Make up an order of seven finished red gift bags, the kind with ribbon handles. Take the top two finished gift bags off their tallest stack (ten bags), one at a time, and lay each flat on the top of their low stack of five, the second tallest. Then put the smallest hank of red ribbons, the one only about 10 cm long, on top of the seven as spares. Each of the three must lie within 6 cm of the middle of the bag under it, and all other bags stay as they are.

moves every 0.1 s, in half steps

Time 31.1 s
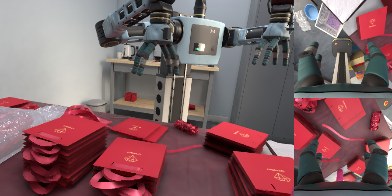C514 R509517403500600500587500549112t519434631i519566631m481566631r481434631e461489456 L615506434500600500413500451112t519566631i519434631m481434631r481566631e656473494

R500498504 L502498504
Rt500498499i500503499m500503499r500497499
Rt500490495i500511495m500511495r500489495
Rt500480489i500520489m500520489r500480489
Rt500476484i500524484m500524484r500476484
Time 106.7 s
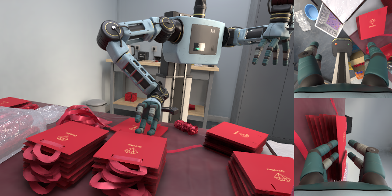C514 R502557388477521405495402479024t519480631i519520631m481520631r481480631e463491455 L615506434500600500413500451112t519566631i519434631m481434631r481566631e656473494

R508492527512502497500
R512490532514504496500
R515490535515506495500
R521488537522508495500
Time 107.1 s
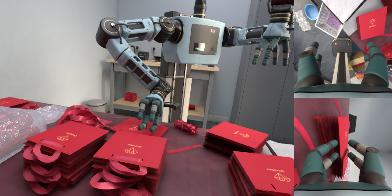C514 R504556392476529408492404472024t519480631i519520631m481520631r481480631e462489456 L615506434500600500413500451112t519566631i519434631m481434631r481566631e656473494

R523488538525508493500
R528486538531512491500
R530486539535514489500
R535488539540516487500
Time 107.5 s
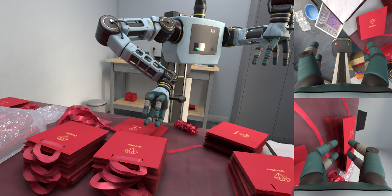C514 R507555398472544414486410458024t519480631i519520631m481520631r481480631e461487456 L615506434500600500413500451112t519566631i519434631m481434631r481566631e656473494

R538490542542518486500
R539490544543518483500
R539490544542520481500
R539492544542520481500
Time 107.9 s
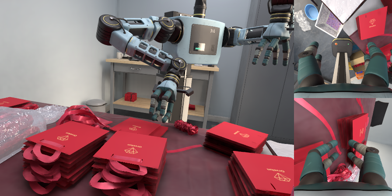C514 R514554406469567433472426439024t519480631i519520631m481520631r481480631e462486455 L615506434500600500413500451112t519566631i519434631m481434631r481566631e656473494

R542494545539522480500
R543498547538522481500
R543498547535522480500
R541498548534522478500
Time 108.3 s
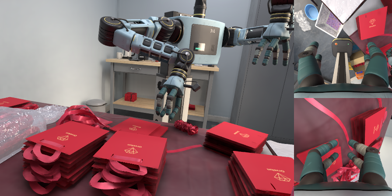C514 R520554413471583452457444429024t519480631i519520631m481520631r481480631e464487452 L615506434500600500413500451112t519566631i519434631m481434631r481566631e656473494

R541498548534522478500
R541500548532522477500
R541500548530522478500
R540500546528522479500
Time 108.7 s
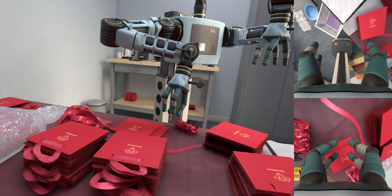C514 R527554421477593471443463427024t519480631i519520631m481520631r481480631e466488450 L615506434500600500413500451112t519566631i519434631m481434631r481566631e656473494

R537500545526522480500
R536500541523520479500
R534500537520518480500e506496493
R533502536518516481500
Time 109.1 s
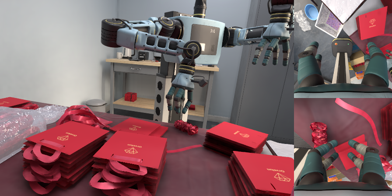C514 R533555428485598485431479430024t519480631i519520631m481520631r481480631e467489449 L615506434500600500413500451112t519566631i519434631m481434631r481566631e656473494

R532504534517514484500
R531506530515514485500
R529508526511512486500
R527508525510512487500
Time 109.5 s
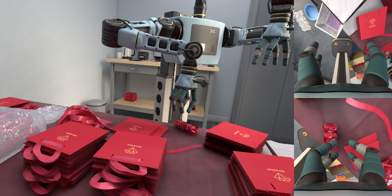C514 R538556433493600494425490435024t519480631i519520631m481520631r481480631e468489448 L615506434500600500413500451112t519566631i519434631m481434631r481566631e656473494

R524508524509510490500
R523506523509508490500
R520506520508506492500
R517504514506506493500
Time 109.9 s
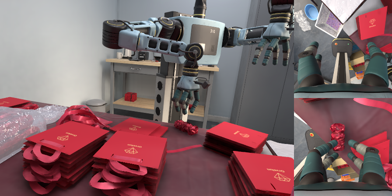C514 R542557436498600498422497438024t519480631i519520631m481520631r481480631e468490448 L615506434500600500413500451112t519566631i519434631m481434631r481566631e656473494

R514504511
R509504509503504497500
hold
R502502505
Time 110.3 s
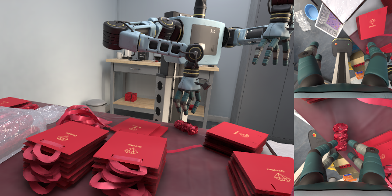C514 R543558437499600500420500440024t519480631i519520631m481520631r481480631e469491448 L615506434500600500413500451112t519566631i519434631m481434631r481566631e656473494

hold
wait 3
Rt500493501i500506500m500507500r500493501
R503502503t500481501i500518500m500519500r500482501
R505506502t500473500i500527500m500527500r500473500
